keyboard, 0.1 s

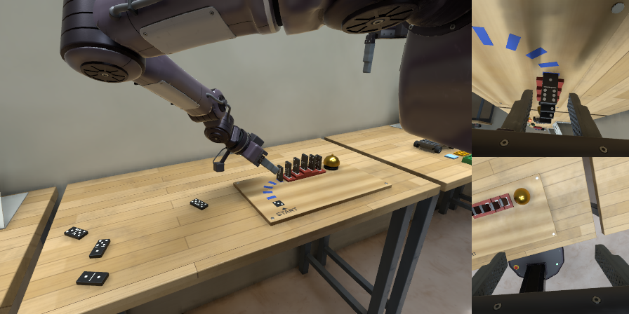R 418 42 739, 0 100 0, 98 0 22, 110. L 92 311 684, 67 68 30, -41 0 91, 44. Base. Camera 379, -1 38 93, 100 2 0

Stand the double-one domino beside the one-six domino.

L> a2 r2 s1
